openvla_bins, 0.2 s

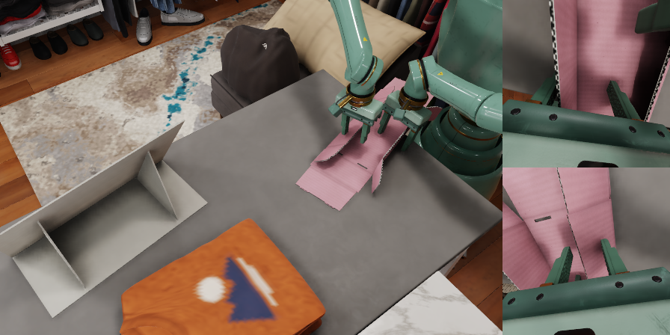R 277 -90 1205, 7 67 74, -77 -44 46, 46. L 390 -82 1229, -12 68 72, -64 -61 47, 71. Base. Camera 925, 0 -62 -78

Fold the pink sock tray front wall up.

129 129 129 128 128 128 105 128 128 128 128 128 128 168 128 128 128
